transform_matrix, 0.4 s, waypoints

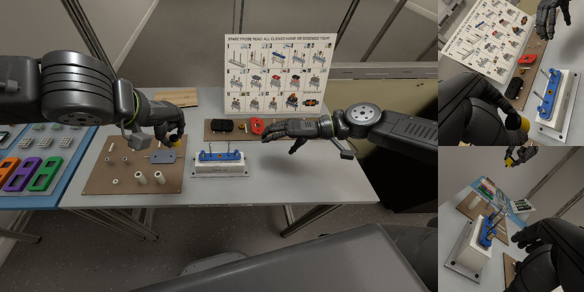R 389 -261 115, 16 39 -91, 36 83 42, 81, tips 13 -10 103, 18 89 104, 3 90 105, -11 90 102, -24 88 86. L 389 23 228, 0 0 -100, -66 76 0, 8, tips 13 -24 104, 13 -53 106, 5 -37 54, -9 -33 49, -17 -32 45. Base. Head -13 53. Camera 124 -18 535, 58 -13 -80, -23 -97 0
right matrix: -0.919 0.359 0.164 0.389 0.394 0.833 0.389 -0.261 0.003 0.422 -0.907 0.115; gripper: 0.081; thumb: 0.013 -0.010 0.103; index: 0.018 0.089 0.104; middle: 0.003 0.090 0.105; ring: -0.011 0.090 0.102; little: -0.024 0.088 0.086
left matrix: -0.755 -0.655 -0.002 0.389 -0.655 0.755 0.004 0.023 -0.001 0.004 -1.000 0.228; gripper: 0.008; thumb: 0.013 -0.024 0.104; index: 0.013 -0.053 0.106; middle: 0.005 -0.037 0.054; ring: -0.009 -0.033 0.049; little: -0.017 -0.032 0.045
base: 0.000 0.000 0.000
head: -0.228 0.931

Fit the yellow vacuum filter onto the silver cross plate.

right matrix: -0.919 0.359 0.164 0.389 0.394 0.832 0.389 -0.261 0.003 0.422 -0.906 0.114
left matrix: -0.757 -0.654 0.004 0.406 -0.654 0.757 0.002 -0.072 -0.004 -0.001 -1.000 0.177; gripper: 0.000; thumb: 0.014 -0.043 0.098; index: 0.016 -0.034 0.098; ring: -0.009 -0.034 0.049; little: -0.017 -0.033 0.046
base: 0.000 0.000 0.001
head: -0.227 0.930
